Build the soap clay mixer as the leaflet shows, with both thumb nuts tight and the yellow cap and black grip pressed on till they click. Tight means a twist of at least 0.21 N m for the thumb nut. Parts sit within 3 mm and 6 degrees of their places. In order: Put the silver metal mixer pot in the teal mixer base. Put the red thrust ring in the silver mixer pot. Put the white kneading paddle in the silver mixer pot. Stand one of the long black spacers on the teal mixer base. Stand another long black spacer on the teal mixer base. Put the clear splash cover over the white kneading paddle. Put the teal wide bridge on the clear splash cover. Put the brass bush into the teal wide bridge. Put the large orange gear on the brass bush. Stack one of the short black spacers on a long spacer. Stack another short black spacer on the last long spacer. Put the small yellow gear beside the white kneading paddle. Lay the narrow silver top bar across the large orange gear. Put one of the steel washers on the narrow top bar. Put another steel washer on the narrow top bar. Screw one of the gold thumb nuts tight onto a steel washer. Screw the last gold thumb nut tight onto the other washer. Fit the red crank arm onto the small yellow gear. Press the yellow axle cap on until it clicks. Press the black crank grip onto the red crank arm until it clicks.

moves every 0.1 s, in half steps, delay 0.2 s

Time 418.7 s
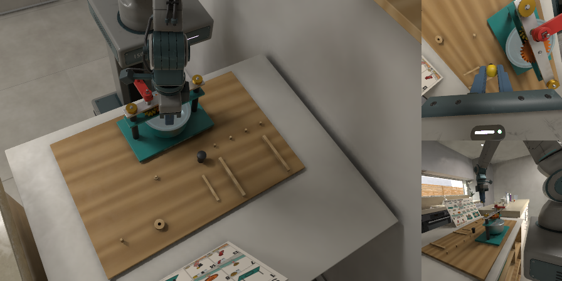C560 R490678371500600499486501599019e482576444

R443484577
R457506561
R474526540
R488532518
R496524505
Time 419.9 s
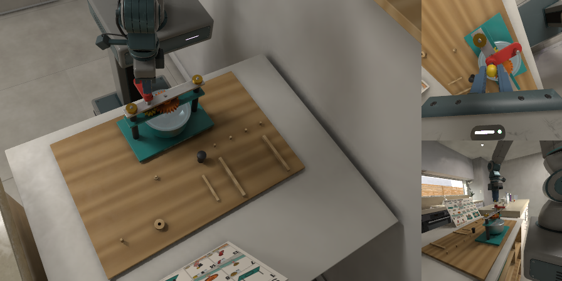C560 R476678391500600500486500599019e469568461

R500504500
R500506500
R500506500
R500506500
R500504500
R500504500
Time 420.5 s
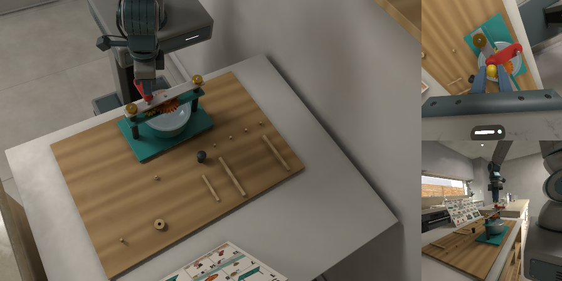C560 R476680391500600500486500599019e470569461

R500506500
R500506500
R500504500
R500504500
R500506500
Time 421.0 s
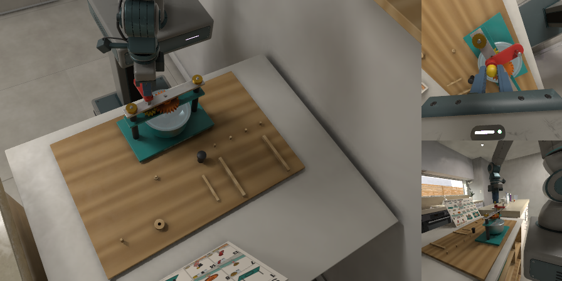C560 R476681391500600500486500599019e470569460

hold
R500504500
R500506500
R500508500
R500510500
R500512500
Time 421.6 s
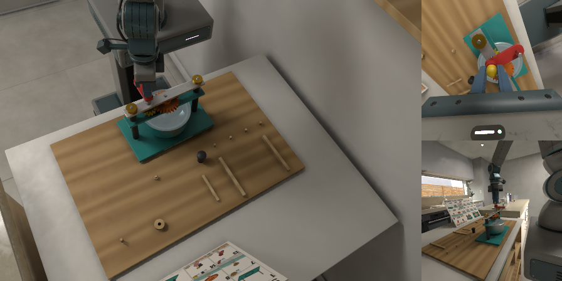C560 R476682391500600499486501599019e471569459

hold
R500500500
hold
hold
hold
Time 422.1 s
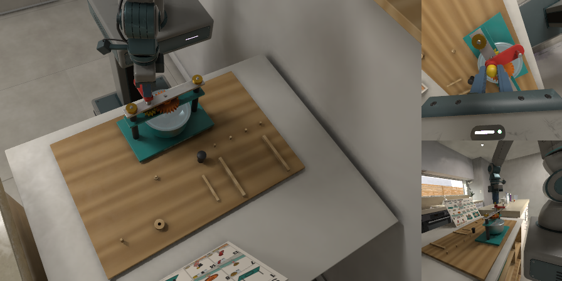C560 R476682391500600499486501599019e471569459

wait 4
R501498502
hold
R500496500
hold
R500496500
hold
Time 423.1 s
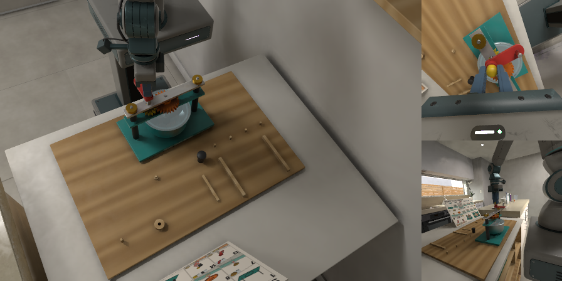C560 R476682391500600499486501599019e471569459

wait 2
R500500500
R500502500
hold
R500502500
hold
